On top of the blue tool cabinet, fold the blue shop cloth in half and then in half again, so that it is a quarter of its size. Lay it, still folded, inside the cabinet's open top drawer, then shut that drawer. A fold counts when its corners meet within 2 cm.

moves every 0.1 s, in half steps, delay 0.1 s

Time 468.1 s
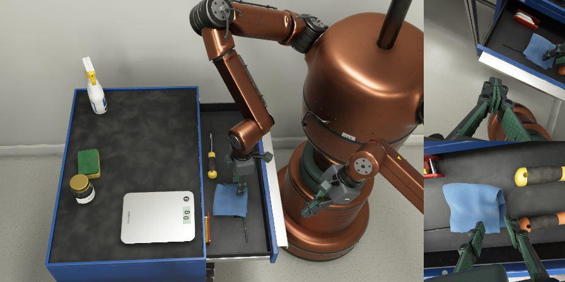C554 R530829447501600497476503597043e505710517 L578800407458590490477500597000e681768372

R510498519496458499480
R510500519496458499500
R510500519496462499500
R507500514498474498500
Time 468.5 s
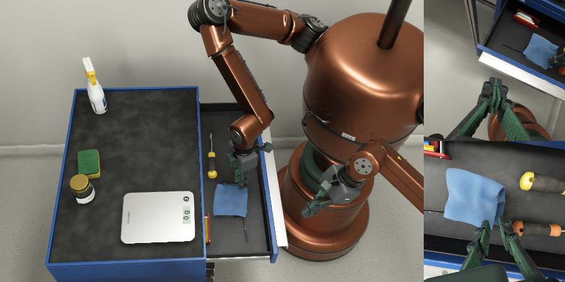C554 R532829450502600495453506588021e503710521 L578800407458590490477500597000e681768372

hold
hold
hold
hold
R502510500
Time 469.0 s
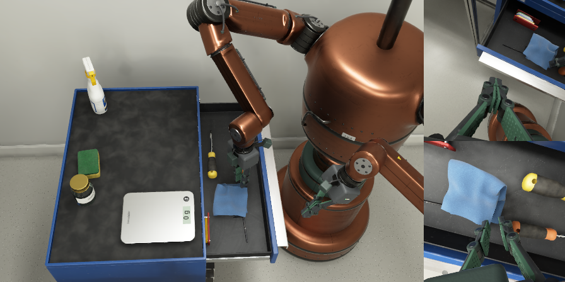C554 R532829452504600494446507584021e502711523 L578800407458590490476500597000e681768372

R502522500
R502528500500498500500
R500528500e499512485
R500522500
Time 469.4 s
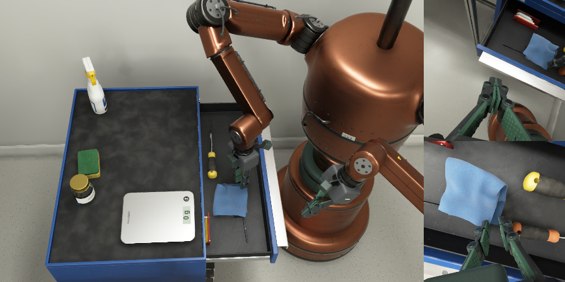C554 R533832451504600495446506584021e502712521 L578800407458590490476500597000e681768372

R500518500
R500512500
R500508502500500500496
hold
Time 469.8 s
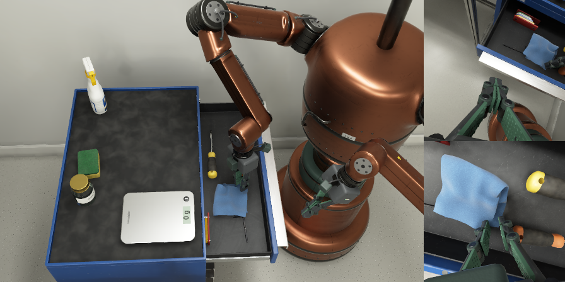C554 R533835451504600495445507583021e502714520 L578800407458590490476500597000e681768372

R499506504498500500492
R497506505
R496504507496500497500
hold
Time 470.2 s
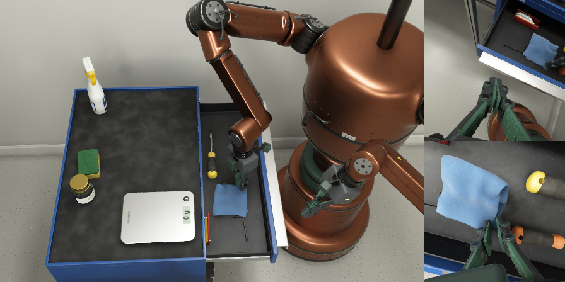C554 R533835452504600494445507583012e501714521 L579800407458590490477500597000e681768372

R499504506
hold
hold
R500498502502500500500
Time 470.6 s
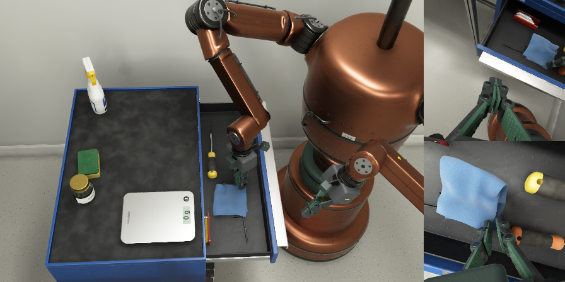C554 R532835452505600492445509583012e501714522 L579800407458590490476500597000e681768372

R500492502504500503500
R502484500505498503500
R502478498509496506508
R505480497509494506500
